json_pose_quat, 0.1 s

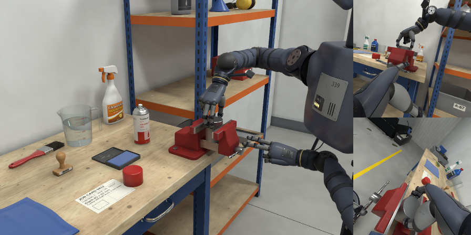R 383 -242 1033, 0 0 -100, 71 70 0, 53, tips 15 13 124, 24 81 125, 6 81 125, -10 43 56, -22 42 51. L 189 -213 912, 16 -86 -49, -90 7 -43, 96, tips 15 12 123, 33 -135 106, 6 -144 111, -9 -33 67, -20 -34 63. Camera 692 804 1458, -15 -92 -35, -99 17 -1
{"right": {"position": [0.383, -0.242, 1.033], "rotation": [0.000, -0.387, -0.922, 0.000], "gripper": 0.053, "thumb": [0.015, 0.013, 0.124], "index": [0.024, 0.081, 0.125], "middle": [0.006, 0.081, 0.125], "ring": [-0.010, 0.043, 0.056], "little": [-0.022, 0.042, 0.051]}, "left": {"position": [0.189, -0.213, 0.912], "rotation": [0.213, 0.504, -0.700, 0.459], "gripper": 0.096, "thumb": [0.015, 0.012, 0.123], "index": [0.033, -0.135, 0.106], "middle": [0.006, -0.144, 0.111], "ring": [-0.009, -0.033, 0.067], "little": [-0.020, -0.034, 0.063]}}

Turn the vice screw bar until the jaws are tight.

{"right": {"rotation": [0.000, -0.386, -0.922, 0.000], "gripper": 0.038, "thumb": [0.016, 0.038, 0.120], "index": [0.023, 0.070, 0.124], "middle": [0.006, 0.068, 0.122], "ring": [-0.011, 0.043, 0.055], "little": [-0.021, 0.042, 0.051]}, "left": {"position": [0.189, -0.213, 0.908], "rotation": [0.217, 0.507, -0.699, 0.455], "index": [0.027, -0.138, 0.103], "middle": [-0.003, -0.135, 0.118], "ring": [-0.010, -0.033, 0.068], "little": [-0.018, -0.034, 0.063]}}
